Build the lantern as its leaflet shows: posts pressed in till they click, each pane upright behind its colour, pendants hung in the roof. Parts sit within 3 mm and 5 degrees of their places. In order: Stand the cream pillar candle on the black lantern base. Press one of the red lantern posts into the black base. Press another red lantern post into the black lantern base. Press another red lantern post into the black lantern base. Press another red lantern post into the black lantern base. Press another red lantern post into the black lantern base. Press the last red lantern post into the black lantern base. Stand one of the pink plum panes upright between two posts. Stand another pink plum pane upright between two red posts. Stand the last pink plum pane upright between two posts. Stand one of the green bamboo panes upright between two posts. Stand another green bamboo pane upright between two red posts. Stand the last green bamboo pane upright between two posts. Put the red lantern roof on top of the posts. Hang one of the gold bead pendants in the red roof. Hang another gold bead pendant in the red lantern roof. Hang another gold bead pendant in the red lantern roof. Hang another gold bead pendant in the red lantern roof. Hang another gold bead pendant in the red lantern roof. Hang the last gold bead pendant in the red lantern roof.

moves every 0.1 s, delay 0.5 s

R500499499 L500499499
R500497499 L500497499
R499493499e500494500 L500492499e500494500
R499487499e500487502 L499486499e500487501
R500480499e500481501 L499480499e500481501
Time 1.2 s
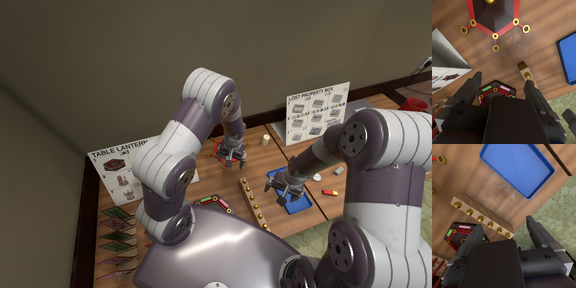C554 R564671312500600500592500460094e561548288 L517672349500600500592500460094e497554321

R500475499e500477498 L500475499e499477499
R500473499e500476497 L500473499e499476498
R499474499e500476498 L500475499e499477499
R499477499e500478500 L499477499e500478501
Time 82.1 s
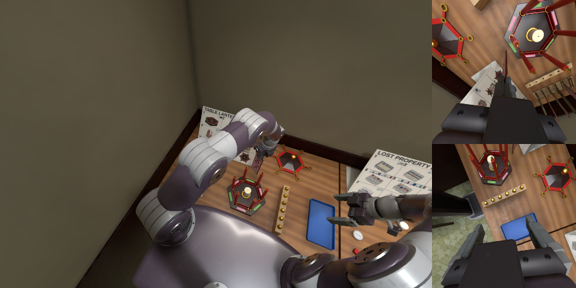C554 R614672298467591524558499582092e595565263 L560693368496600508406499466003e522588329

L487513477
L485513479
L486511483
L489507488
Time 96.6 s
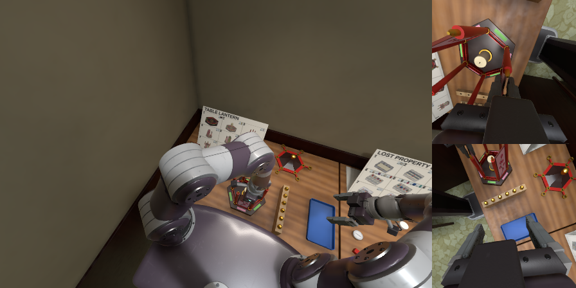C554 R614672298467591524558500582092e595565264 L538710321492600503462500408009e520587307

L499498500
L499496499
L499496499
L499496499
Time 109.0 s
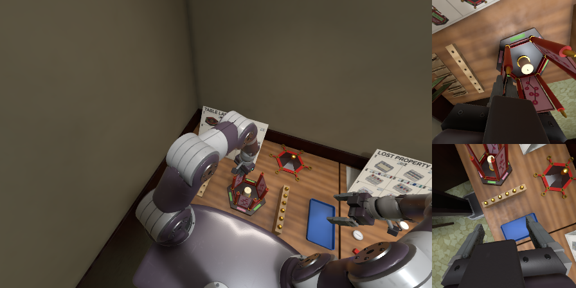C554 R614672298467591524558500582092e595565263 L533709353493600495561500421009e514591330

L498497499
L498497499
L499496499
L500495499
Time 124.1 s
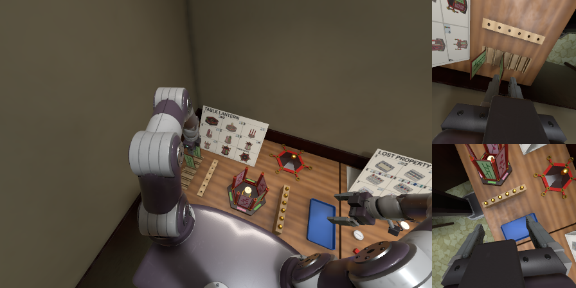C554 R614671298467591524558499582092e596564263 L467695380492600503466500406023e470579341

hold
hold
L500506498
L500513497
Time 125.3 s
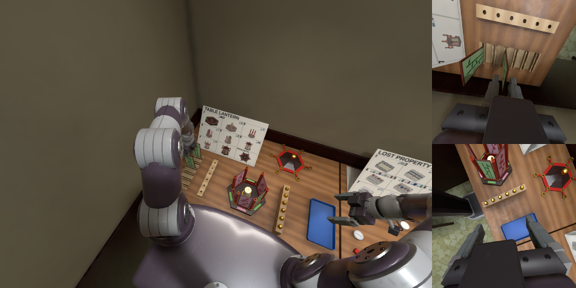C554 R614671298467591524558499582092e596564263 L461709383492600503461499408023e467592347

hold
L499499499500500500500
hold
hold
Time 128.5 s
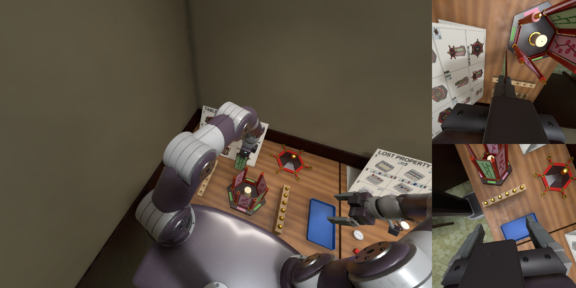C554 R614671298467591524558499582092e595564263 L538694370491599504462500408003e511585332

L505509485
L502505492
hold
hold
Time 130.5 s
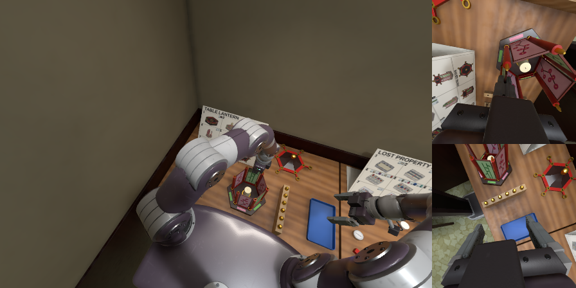C554 R614671298467591524558500582092e595564263 L552705354492600503462500408004e522594324

hold
L499499500500500500514
L499499500500500500506
hold
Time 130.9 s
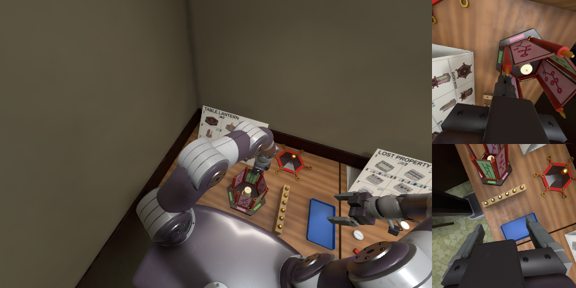C554 R614671298467591524558500582092e595564263 L551708354492600504462500408004e523596325

hold
hold
hold
hold
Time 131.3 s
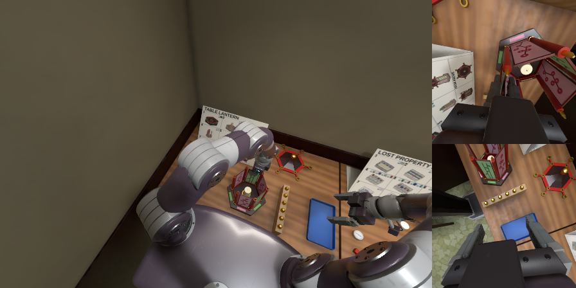C554 R614671298467591524558500582092e595564264 L552708354492600504462500408016e523596325

hold
L498499500
hold
hold
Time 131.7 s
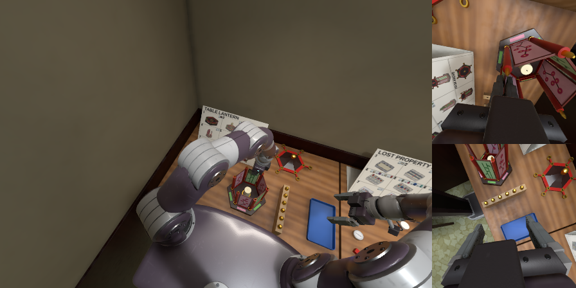C554 R614671298467591524558500582092e595564264 L551708354492600504462500408009e523596325

hold
hold
L499498500
L499497500
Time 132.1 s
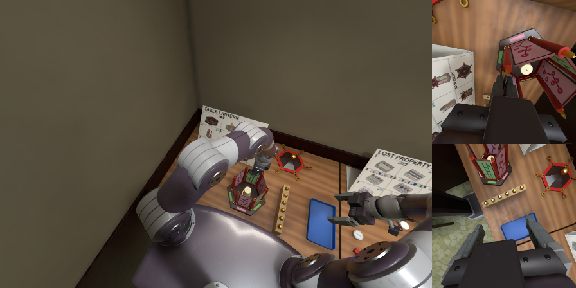C554 R614671298467591524558500582092e595564263 L551708355492600504462500408009e523596325

L499497500
L498497499
L498497500
L498497500
L499495500
L499492499
L499487498
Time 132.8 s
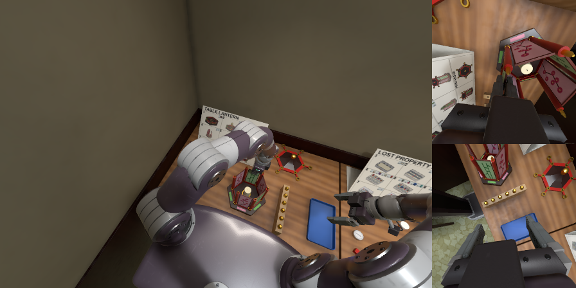C554 R614671298467591524558500582092e595564263 L551707355492600504462500408009e522596325

L498480498
L496475500
L486474508
L473475516500500500503
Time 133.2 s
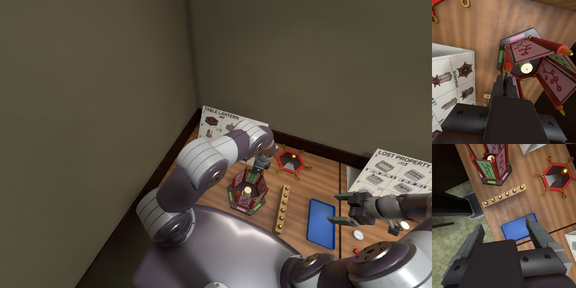C554 R614671298467591524558500582092e595564263 L551706355492600504462500408009e522594325

L463484523
L458494527
L455500527
L453501526500500501503
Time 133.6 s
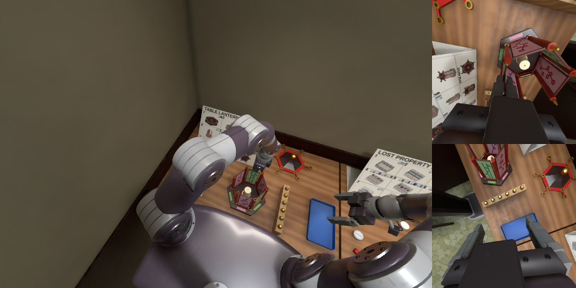C554 R614671298467591524558500582092e595564264 L551699355492600504462501408009e521588324

L452500525
L452500525
L451501525
L452501524500500501504
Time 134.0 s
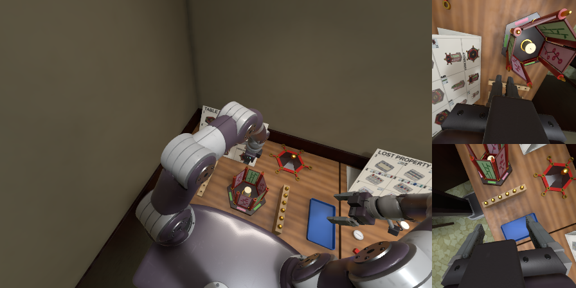C554 R614671298467591524558500582092e596564264 L535692365493600504462501408012e509581330

L452501525
L453501526
L451502527
L451502527501500500504
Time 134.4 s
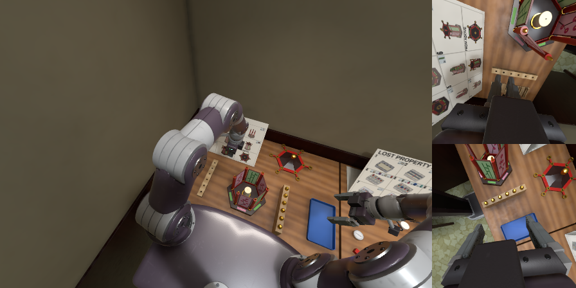C554 R614671298467591524558500582092e596564263 L515692376493600503461500408015e498580337

L451501527
L454502525
L460510522
L468517518
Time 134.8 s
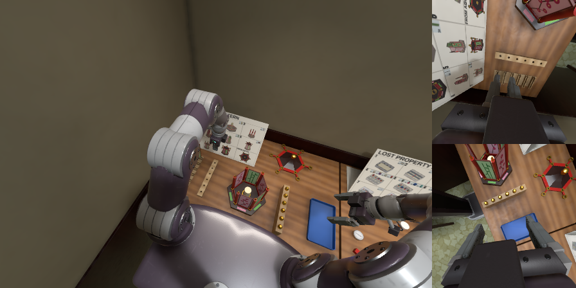C554 R614671298467591524558499582092e596564263 L496693387492600503461500408019e486582344

L481518511
L492514505501501501500
L498507501
hold
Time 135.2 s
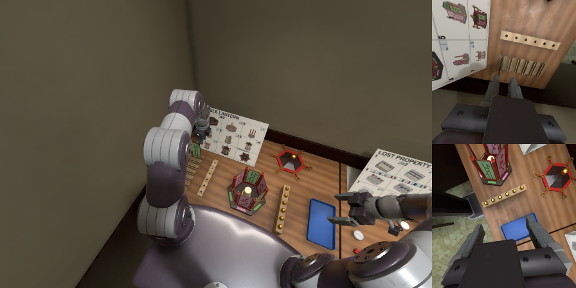C554 R614671298467591524558499582092e596564263 L476694399493600503461500408023e474588349

hold
hold
hold
hold
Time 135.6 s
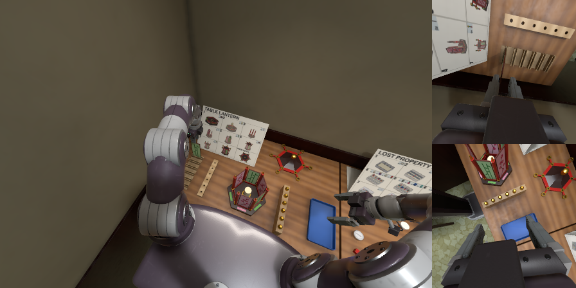C554 R614671298467591524558499582092e596564263 L470701402492600503461500408023e472594351

hold
L500500499
hold
L500499499
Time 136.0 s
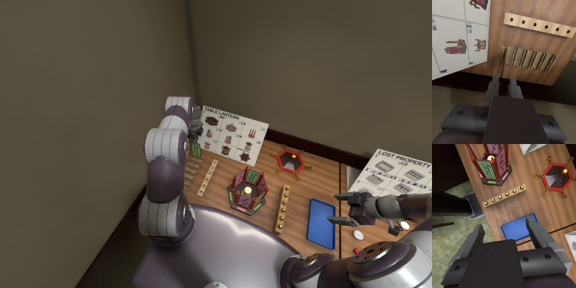C554 R614671298467591524558500582092e596564263 L469701403492600504461500408023e472594352

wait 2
L498506500500499500500
L497513500
L498519500
L499521500
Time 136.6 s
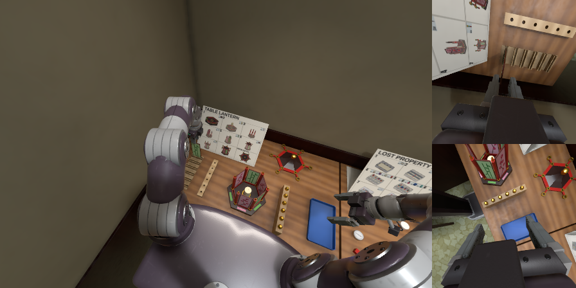C554 R614671298467591524558500582092e596564263 L470701403492600504461500408023e472595352

L499518499
L499512499
L499505499
hold
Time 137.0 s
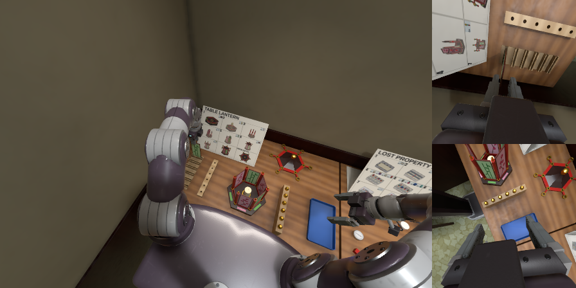C554 R614671298467591524558499582092e596564263 L469705403492600504461500408023e472597352

hold
L500499499500500500477
hold
hold
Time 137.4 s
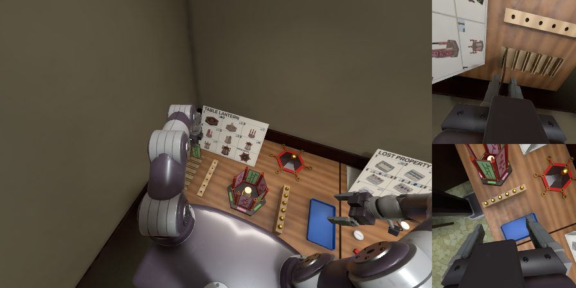C554 R614671298467591524558499582092e596564263 L469712403492600503461500408023e471604353

hold
hold
hold
L499490499
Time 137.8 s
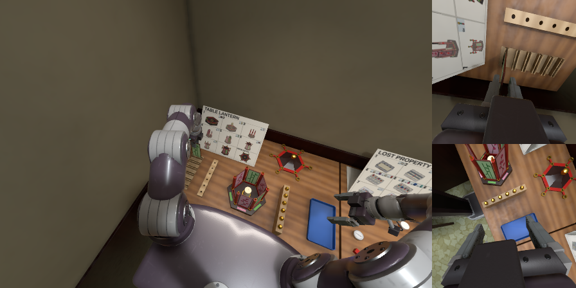C554 R614671298467591524558500582092e596564263 L469712403492600503461500408003e471604353

L500481499
L503471499
L508468496
L521469490
L534474483
L541479476499501500500
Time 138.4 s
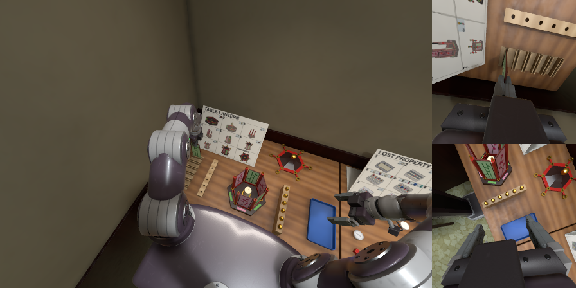C554 R614671298467591524558500582092e596564263 L469710403492600504461500408003e471601353

L540484471499503500500
L533489468499509499500
L523495467499515499500
L517499465499518500500
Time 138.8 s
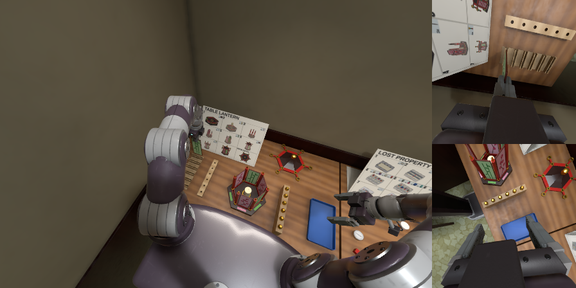C554 R614671298467591524558500582092e596564263 L473699402492600504461501408003e474592351

L515502464499519500500
L515502463499519499500
L515502462500519499500
L515502460500519500500
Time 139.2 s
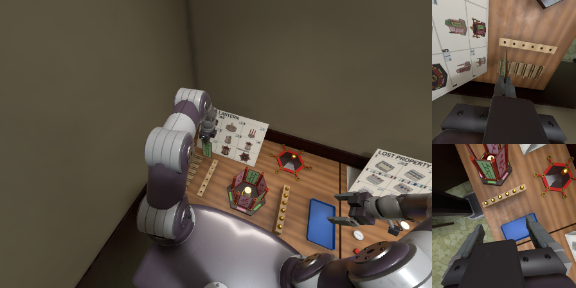C554 R614671298467591524558500582092e596564263 L489692391492600505456501410003e483582345

L514502461499519500500
L514502462499519500500
L514502464499518500500
L514501463499518500500
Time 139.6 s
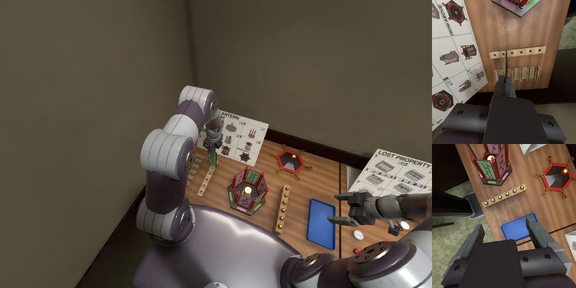C554 R614671298467591524558500582092e596564263 L496692376493600506433500425003e488576338

L514501462499519499500
L514502463499519499500
L514503466500518500500
L515505473500514500500
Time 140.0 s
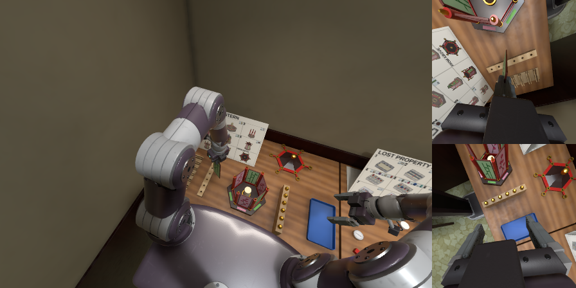C554 R614671298467591524558500582092e596564264 L502693361495600508415500447003e493572331

L516508480499509499500
L518511487499505499500
L520513492
L517511495
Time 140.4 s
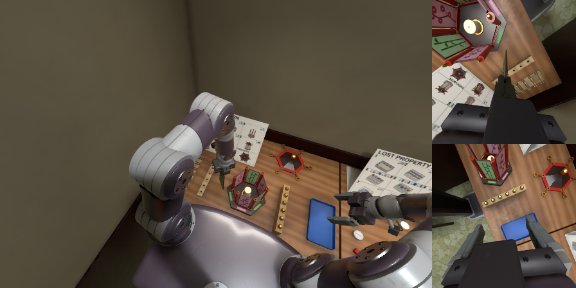C554 R614671298467591524558500582092e596564264 L510694344498600509403500475003e499571320

L512507497
L506503498
hold
hold
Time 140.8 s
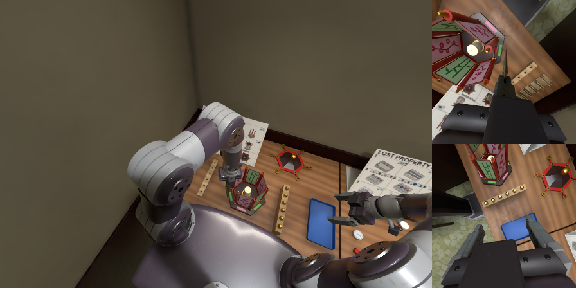C554 R614671298467591524558500582092e596564264 L517698337499600509401500487003e505575317

hold
L499500500
hold
L502499500500500500509
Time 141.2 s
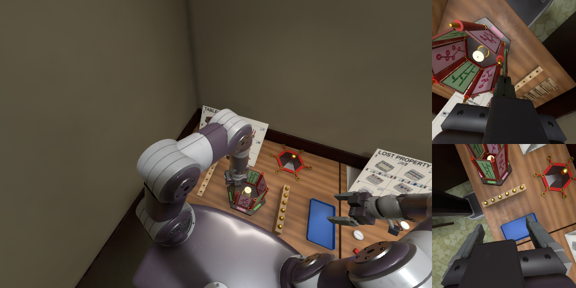C554 R614671298467591524558500582092e595564264 L522701335499600509401500487003e507577316

L508499501
L510501501
L506504500
L502505500
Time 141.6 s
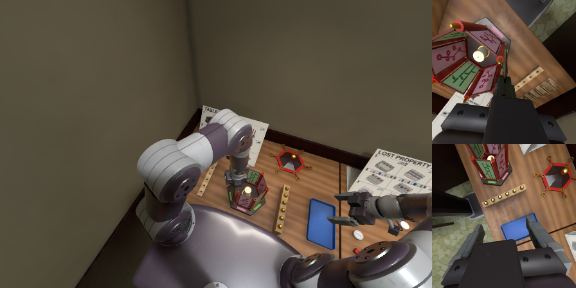C554 R614671298467591524558500582092e596564264 L522701336499600509401500487003e508577317

L499506499
L499507498
L499509499
L500509499
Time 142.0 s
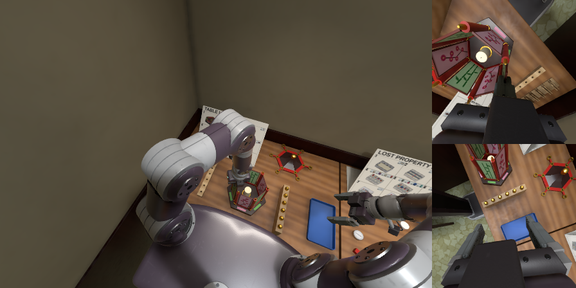C554 R614671298467591524558499582092e596564264 L525702336499600509401500487003e510578317

L499508499
L499504500
L499501500
hold
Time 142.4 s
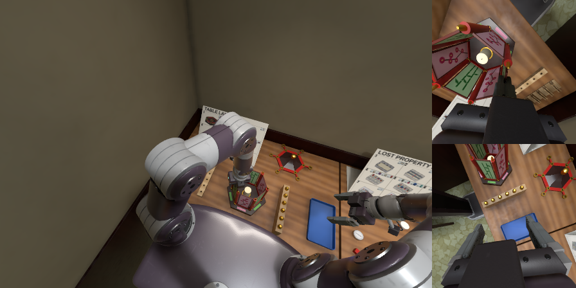C554 R614671298467591524558500582092e596564264 L526705336499600508401500487004e511582317

hold
L498500500500500500514
L498500500500500500506
hold
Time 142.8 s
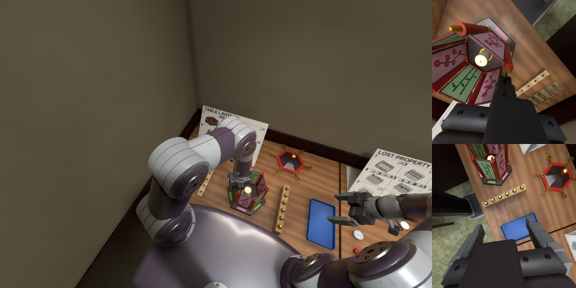C554 R614671298467591524558500582092e596564264 L526708336499600508401500487004e511584317

hold
L499499499
hold
hold
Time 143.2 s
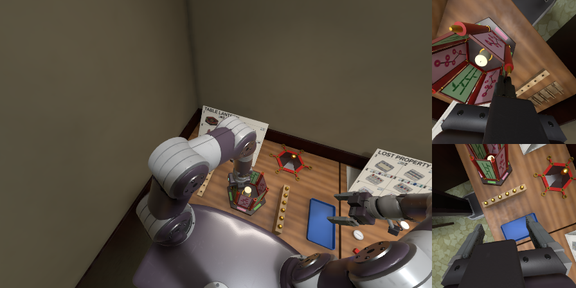C554 R614671298467591524558500582092e596564264 L526708336499600509401500487015e511584318

hold
hold
hold
L498500499
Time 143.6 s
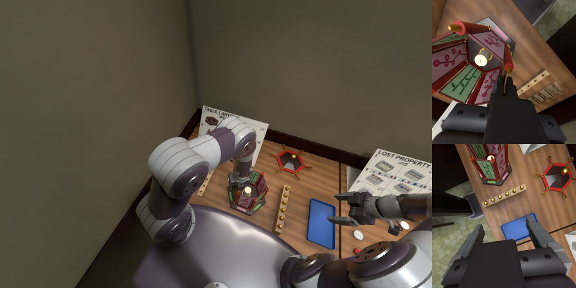C554 R614671298467591524558500582092e596564264 L526708336499600509401500487009e511584317

hold
hold
hold
L498498500
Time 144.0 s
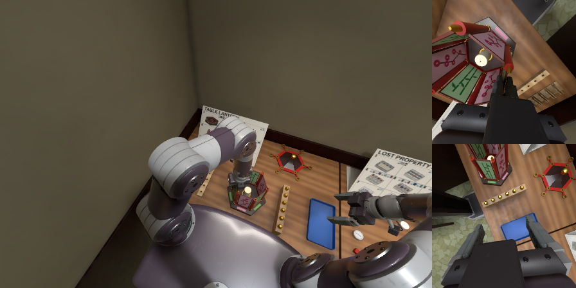C554 R614671298467591524558500582092e596564264 L526708336499600509401500487009e511584317

L498497500
L499496499
L499496499
L499497499
L499497499
L498497499
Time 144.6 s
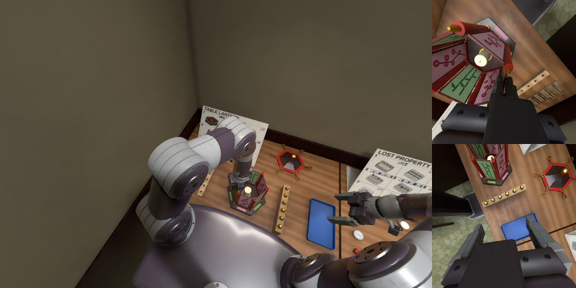C554 R614671298467591524558500582092e596564264 L526708336499600509401500487009e511584317

L498496500
L498493500
L499487500
L499479499500498499500
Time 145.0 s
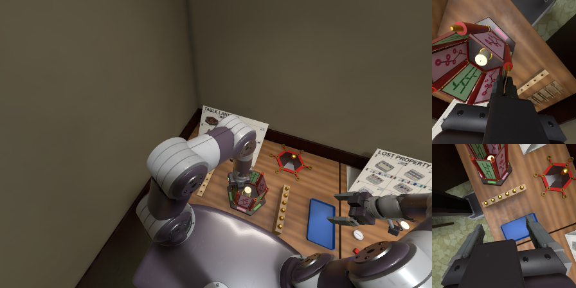C554 R614671298467591524558500582092e596564264 L526707336499600509401500487009e511583317

Re500501500 L499471499499496499500e494474498
L498465499497490498500
L498460498495485496500
L499460498494483495500
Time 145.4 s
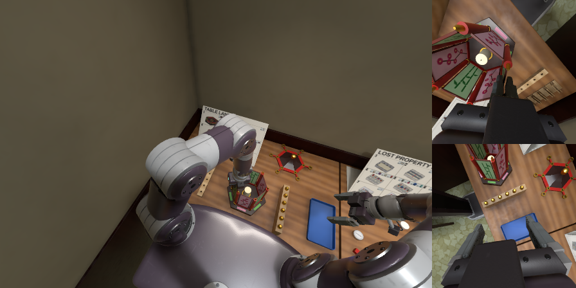C554 R614671298467591524558500582092e596564264 L526705336499600509401500487009e511581317

L500462499494483495500
L497465501494482496500
L491471503494482496515
L481481506495482495500
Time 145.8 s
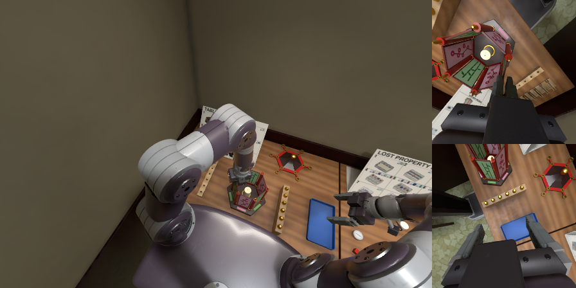C554 R614672298467591524558500582092e596564264 L526694336500600507402502480009e508571316

L471489509495482495513
L465495511494483496500
L461497513494482496514
L460499514495482496500
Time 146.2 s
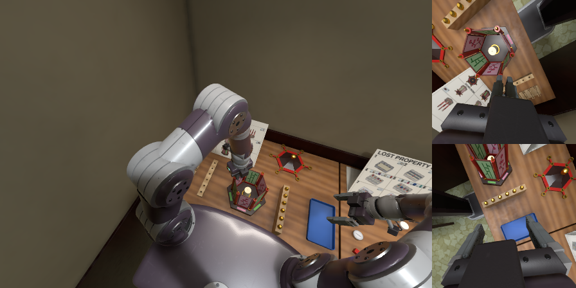C554 R614672298467591524558500582092e596564264 L526678336507600500411506455009e501558314

L461499514495482496514
L462500514495482496500
L461501515495482496513
L460501514495482496500
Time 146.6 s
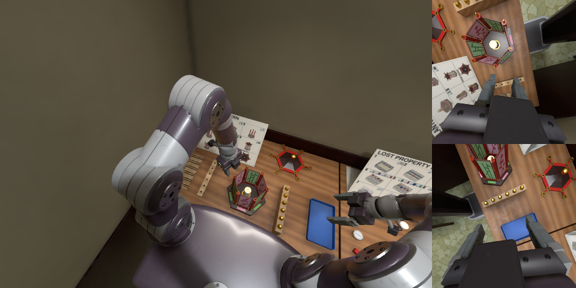C554 R614672298467591524558500582092e596564264 L514672340516599494428507431050e487554316

L461500512495483496512
L464500511496484497500
L467500509496485497504
L476500506497489498500
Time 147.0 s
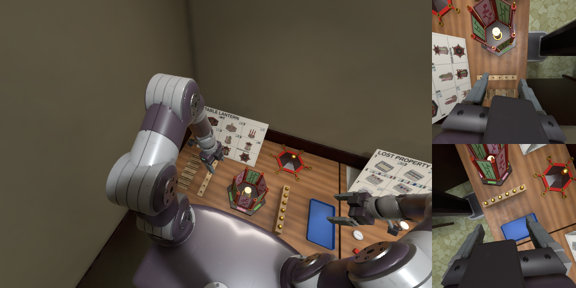C554 R614672298467591524558500582092e596564264 L500672346523597492446506416065e478555319

L486499503498493499500
L493499502
hold
hold
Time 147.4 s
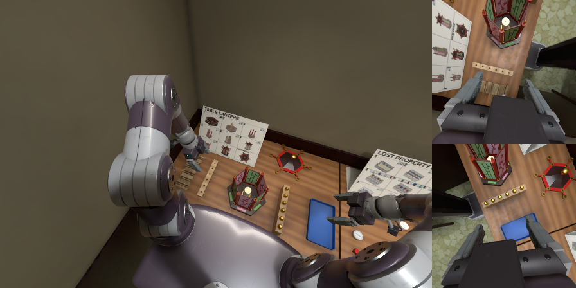C554 R614672298467591524558500582092e596564263 L484672351532594492469503405090e467557322

hold
hold
hold
L500499498
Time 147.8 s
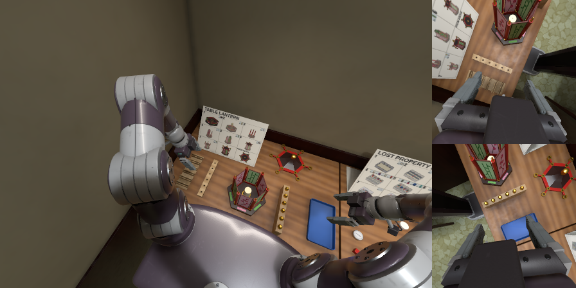C554 R614672298467591524558500582092e596564264 L477672354535593493481500402094e462558324

hold
hold
hold
B503500500
B513500500
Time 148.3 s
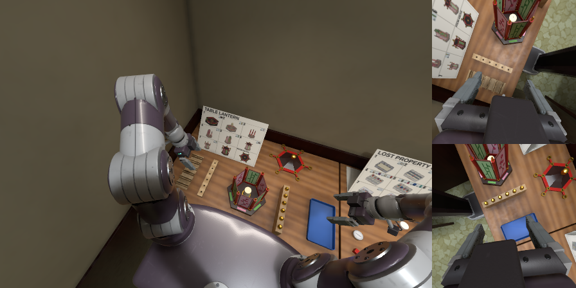C554 R614672298467591524558500582092e596564264 L477672354535593493481500402094e462558324

B526500500
B539501500
B549501500
B555501500
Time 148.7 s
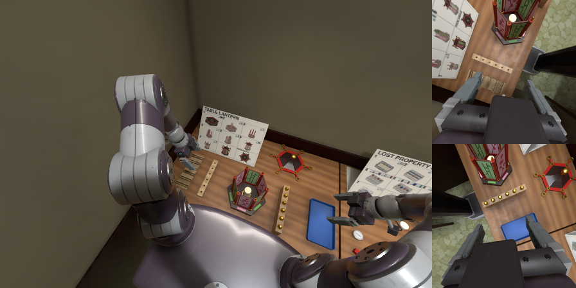C554 R614672298467591524558499582092e596564264 L477672354535593493481500402094e462558324

B556500500
B553500500
B545501500
B536501500
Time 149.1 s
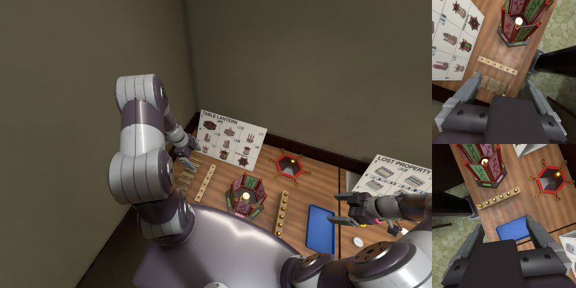C554 R615672299467591524558499582092e597565266 L478671355535593494481500402094e462558326

R497498495500500500500 B523500500
R498498497
hold
hold
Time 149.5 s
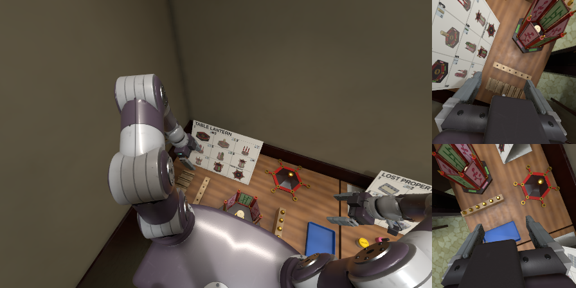C554 R614672297467591524558500582092e594564259 L477672353535593493481500402094e460558319

hold
hold
hold
hold
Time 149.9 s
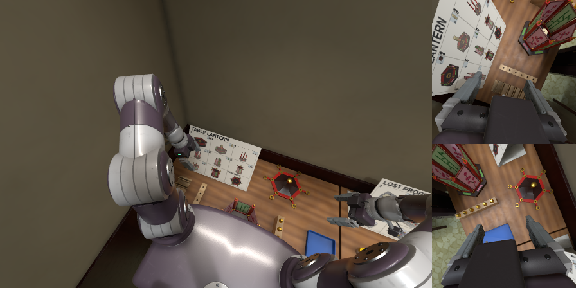C554 R613672296466591523558500582092e595564261 L477672352535593493481500402094e461557321

hold
hold
hold
R499500500
